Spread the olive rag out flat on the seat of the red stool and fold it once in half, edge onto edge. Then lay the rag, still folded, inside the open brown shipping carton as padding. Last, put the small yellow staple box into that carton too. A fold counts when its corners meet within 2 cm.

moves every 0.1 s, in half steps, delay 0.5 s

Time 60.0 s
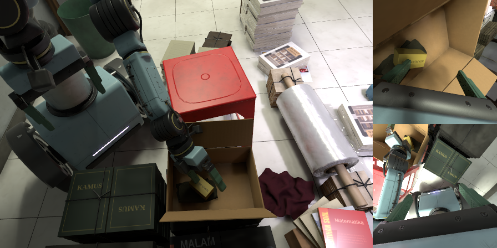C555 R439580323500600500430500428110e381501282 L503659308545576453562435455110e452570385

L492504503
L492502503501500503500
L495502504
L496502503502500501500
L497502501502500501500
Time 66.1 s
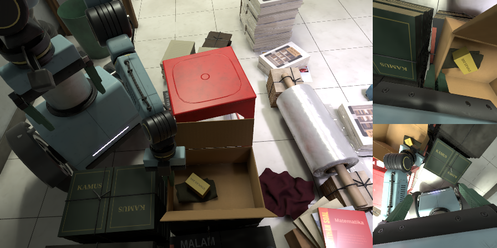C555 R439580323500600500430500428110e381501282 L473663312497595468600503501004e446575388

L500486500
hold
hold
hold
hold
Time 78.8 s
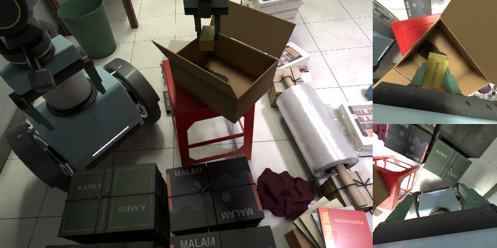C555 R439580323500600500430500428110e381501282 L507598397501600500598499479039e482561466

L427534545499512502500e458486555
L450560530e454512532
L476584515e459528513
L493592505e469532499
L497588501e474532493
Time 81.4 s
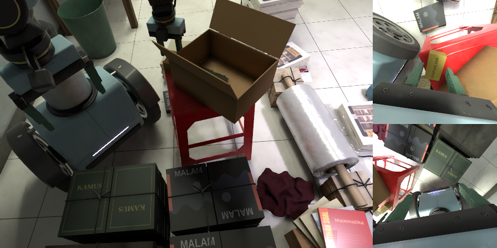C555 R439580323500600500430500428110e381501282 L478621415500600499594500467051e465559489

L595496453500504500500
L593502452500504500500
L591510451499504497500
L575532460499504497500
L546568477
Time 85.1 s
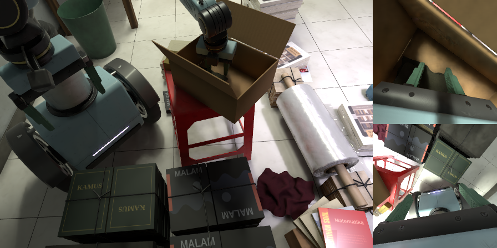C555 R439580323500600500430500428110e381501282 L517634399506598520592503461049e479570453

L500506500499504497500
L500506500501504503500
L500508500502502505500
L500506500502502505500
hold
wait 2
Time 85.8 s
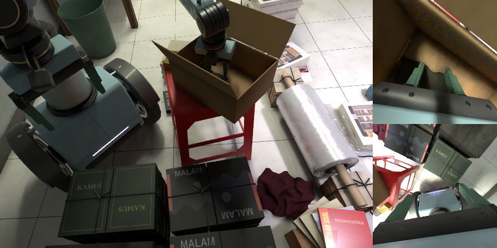C555 R439580323500600500430500428110e381501282 L517633399508598519591501459049e479570454

L497506501500500500503
L497506501500502500500
L499508502500504500504
hold
L496506503502504501503
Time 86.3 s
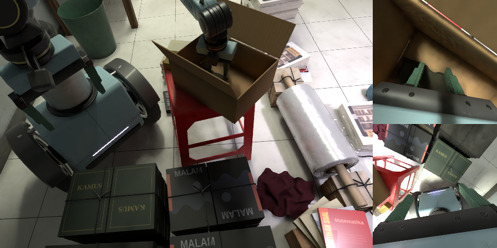C555 R439580323500600500430500428110e381501282 L517634399505598520591504458048e480570453

L495506504
L495508504500504500504
hold
L498508504
hold
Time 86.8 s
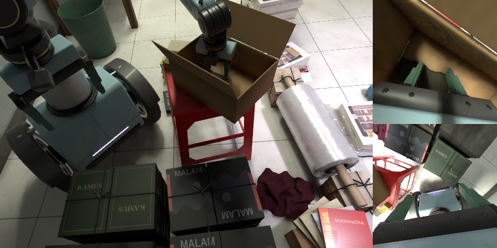C555 R439580323500600500430500428110e381501282 L517634399506598519590503456058e479570453

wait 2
L498500504
L498490504
L497480501499500502500
L494472499495500502500
L488454498487496502500
L484436496482492504500
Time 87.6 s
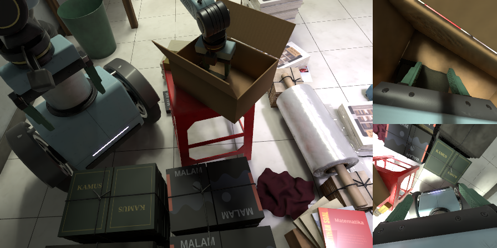C555 R439580323500600500430500428110e381501282 L517634399507598519589503454062e479570454

L478426495481490506500
L478424495481492506500
L481438497486494506500
L485458499491496504500
L491478500
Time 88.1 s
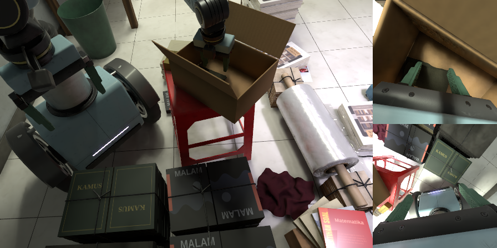C555 R439580323500600500430500428110e381501282 L514625399505599513590501456062e480567460

L496494498499498502500
hold
hold
L485482508500496500500e502488513
L468468517500492500500
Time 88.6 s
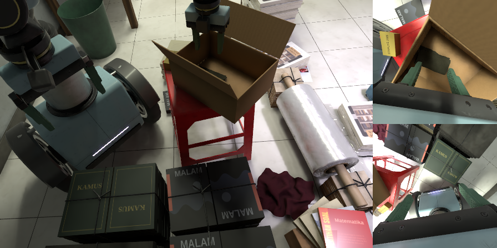C555 R439580323500600500430500429110e381501282 L510609398501600500592499461062e480564466

L446470530500494500500
L427480541502496501500
L417490547
L416498548
L418510549
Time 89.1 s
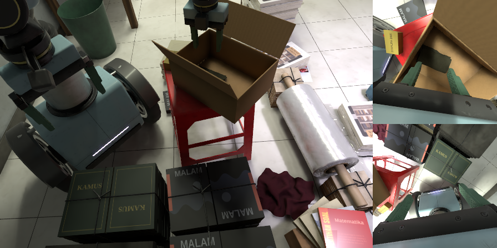C555 R439580323500600500430500428110e381501282 L507606399500600499593500464062e480562469

L425524544
L449552528
L477576513
L494572503
L498552499
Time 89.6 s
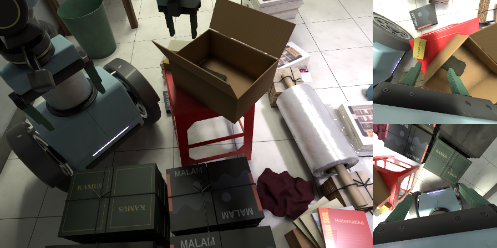C555 R439580323500600500430500428110e381501282 L487602410501600500594499467062e472557485

L500526500
L500508500
hold
hold
L500514500500498500497
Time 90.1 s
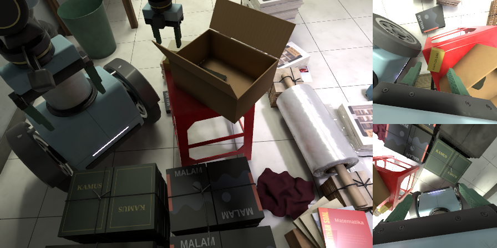C555 R439580323500600500430500429110e381501282 L478618416500600500594500466062e464560489

L500530500500498500494
L500540500
L500542500
L500538500
L500530500
L501516498
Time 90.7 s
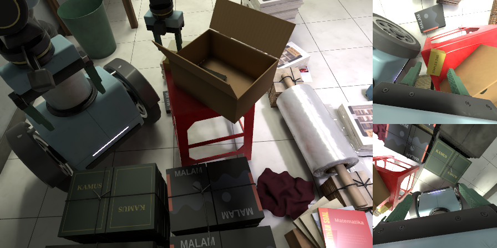C555 R439580323500600500430500428110e381501282 L478622416500600500594500467056e462562488

hold
hold
L500500500498500499460
L500500500500500500460
L499500502500500500460
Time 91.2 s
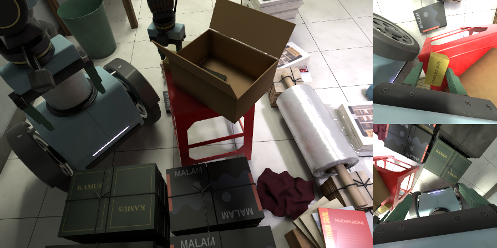C555 R439580323500600500430500428110e381501282 L478632416500600500594500467056e460565487

L499500502500500500490
L500500500500502500490
L500500500500502500490
L500500500
hold
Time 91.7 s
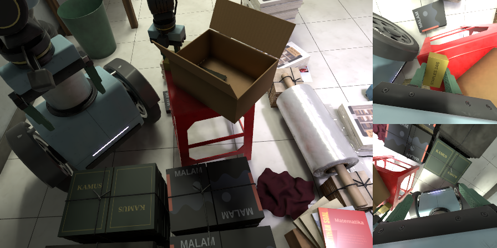C555 R439580323500600500430500428110e381501282 L478632416500600500594500467040e459565487

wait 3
L500476500
L500448500e519478508
L500424500e528468510
L500408500
L502398501
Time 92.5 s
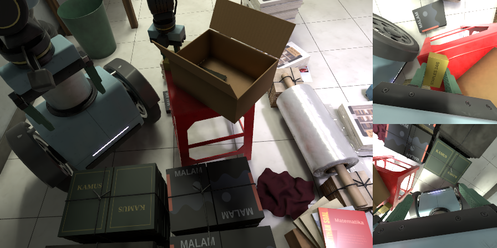C555 R439580323500600500430500428110e381501282 L478632416500600500594500466039e459565487

L506402497
L529420479502498501500
L555442464
L572470450499496502500
L580490443498496499500
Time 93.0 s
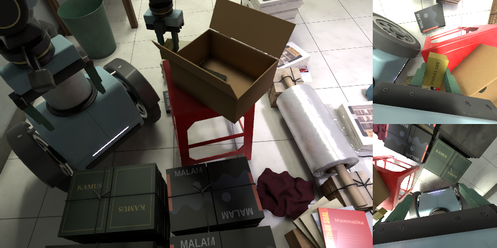C555 R439580323500600500430500428110e381501282 L478614416500600499594499466039e466557490

L584498440498496499500
L583504442500496500500
L574526449
L560552459499498497500
L534578475
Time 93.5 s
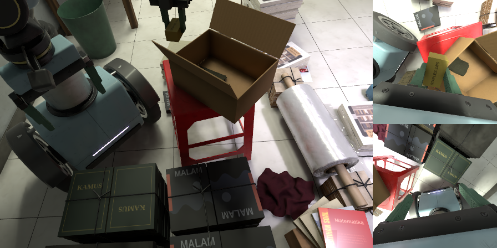C555 R439580323500600500430500428110e381501282 L490598407499600500595501469039e477559476

L512592490499498497500
L502592501
L499580502
L499558502
L499538502
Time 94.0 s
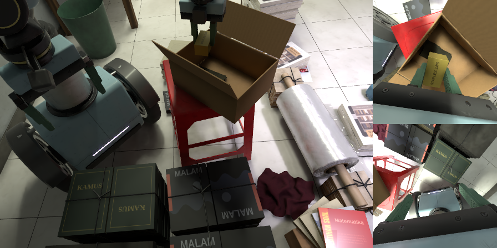C555 R439580323500600500430500428110e381501282 L509606393499600500596501471039e481565461

L500530500e496502498
L500526500
L500514500
hold
hold
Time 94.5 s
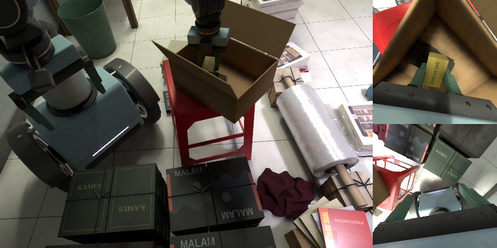C555 R439580323500600500430500428110e381501282 L510626393500600500596500472039e476570460

hold
L500502500500500500515
hold
hold
hold
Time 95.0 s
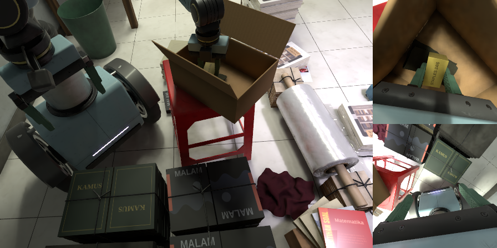C555 R439580323500600500430500429110e381501282 L510630393500600500596500472039e476570460

hold
L500484500
L500460500499500502496
L499440502496506503500
L497432505494514503493
L494426508490522506500
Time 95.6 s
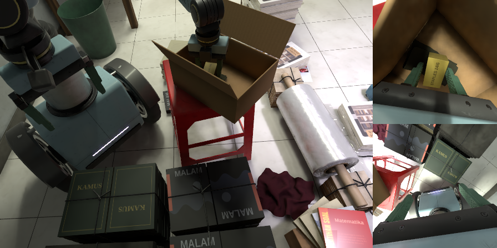C555 R439580323500600500430500428110e381501282 L510630393500600500596500472054e476571459

L490422511486528509494
L486430518484530510500
L481446528483532511495
L472468544485532512500
L465490558485530510500
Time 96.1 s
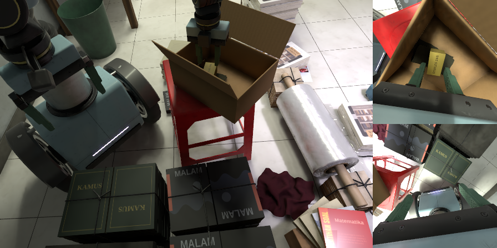C555 R439580323500600500430500428110e381501282 L509615394497600495593501463044e479565464

L465500558486526509500
L471502546489520508500
L483502527493512505500e488476532
L494502511497506501497
hold
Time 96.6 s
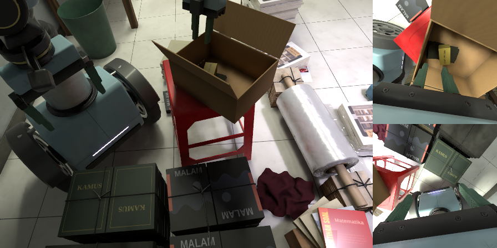C555 R439580323500600500430501428110e381501282 L503603404485597483578501437033e478555480

hold
hold
hold
hold
hold
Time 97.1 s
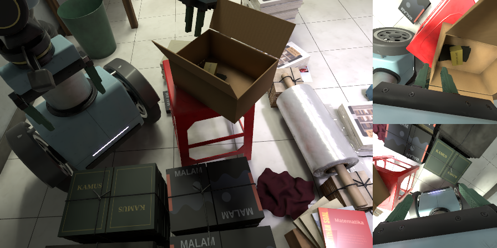C555 R439580323500600500430500428110e381501282 L499603410480596479571499429030e475550488

L499502502
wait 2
L498504499500500500497
L496520495500500500497
L493538492500500500497
L490550488
L489552487
L488550489
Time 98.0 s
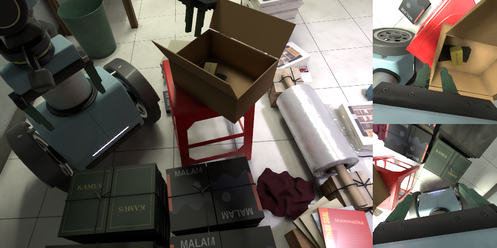C555 R439580323500600500430500428110e381501282 L499603410480596479571500429030e474550488

L491542491
L496524495
L499506497500500500497
L498500499500500500497
L500500500500500500477
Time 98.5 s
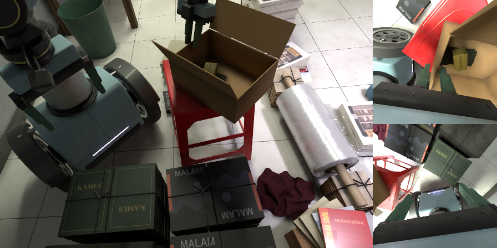C555 R439580323500600500430500428110e381501282 L496615408479596479571500429024e472557484

L500500500
hold
hold
hold
hold
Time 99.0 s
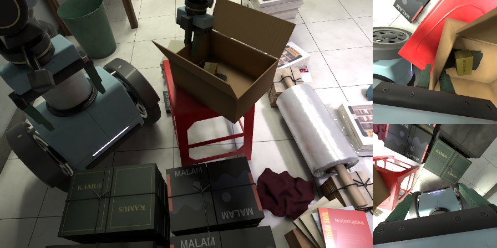C555 R439580323500600500430500428110e381501282 L495619407479596479571500429014e471558484

L500482500
L499464497
L499454488498498499500
L498458474498494499500
L493470449498490499500
L487486425498484499500
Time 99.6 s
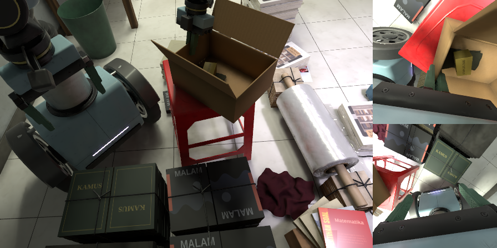C555 R439580323500600500430500428110e381501282 L495618407479596480571501429004e472558484

L486494411496482500500
L486496407494482499500
L486498407496480498500
L485498408498480499500
L483498408496482498500
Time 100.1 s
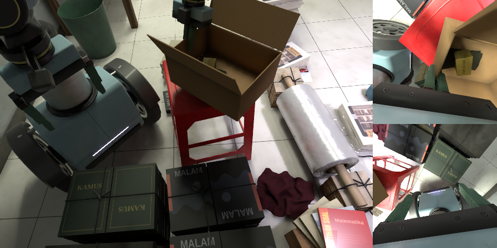C555 R439580323500600500430500428110e381501282 L493610397480596479576502435004e475561477

L486498407496482498500
L485496408496480498500
L485496408498480499500
L485498408498482499500
L485498408496482498500
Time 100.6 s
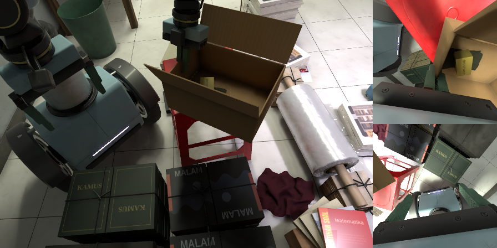C555 R439580323500600500430500429110e381501282 L489610374483595475586502449004e476571459

L485498408496480498500
L485496408498480499500
L485496408498480499500
L485498408496480498500
L484506410496480498500
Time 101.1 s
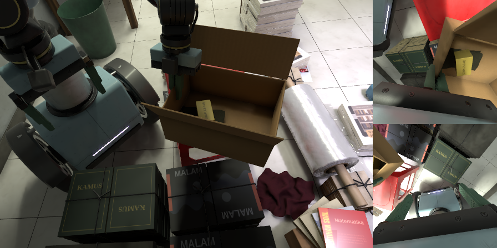C555 R439580323500600500430500428110e381501282 L484610346488595471595502468004e473578431

L484516415496480498500e457494423
L482538432497482496500e434508436
L480562456499486497500e423518453
L482580482499490497500e427524475
L485584499499494497500e447522497
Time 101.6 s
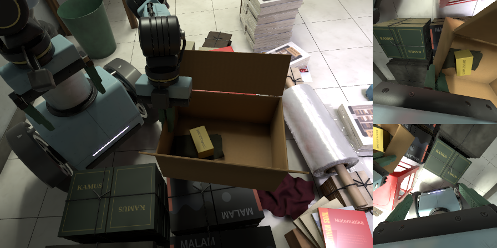C555 R439580323500600500430500428110e381501282 L480611321493595469599503487004e467576408

L485586508499494497500e467518507
L486586509499494497500e479514509
L492582507
L496576503
L499570502
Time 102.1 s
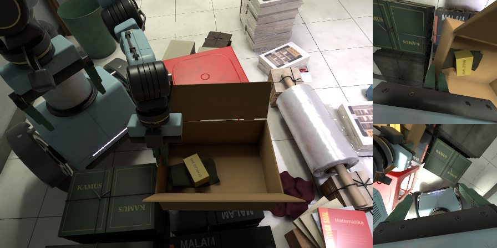C555 R439580323500600500430500428110e381501282 L475625310496595468600503498004e452579397

L502566501
L504554502
L500540500
L501532498499498497500
L503528499
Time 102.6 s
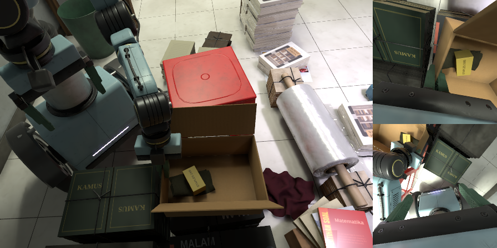C555 R439580323500600500430500429110e381501282 L472650312497595468600503500004e446580396

L502516501
hold
hold
hold
hold
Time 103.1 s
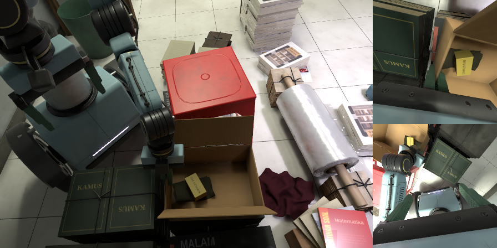C555 R439580323500600500430500428110e381501282 L472661312497595468600503501004e447577392

L500502500
L501506498
L501506498
L503504499
L502504501
L500498500
hold
